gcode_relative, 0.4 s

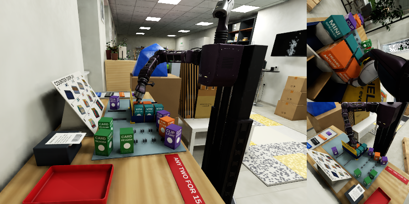R 489 -100 106, 40 4 -92, 2 100 5, 34, tips 13 8 105, 13 71 105, 5 38 52, -9 36 47, -18 35 43. Base. Camera 583 772 386, -21 -93 -30, -98 21 4

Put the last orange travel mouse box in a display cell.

G91 G1 X-21.7 Y48.1 Z22.9 A-1.7 B6.3 C5.8 S36.7
M100 (thumb) 0.1 -2.9 0.1
M100 (index) 0.1 1.6 0.0
M100 (middle) 0.0 0.0 4.7
M100 (ring) 0.2 -1.2 3.3
M100 (little) -0.3 -1.0 3.0
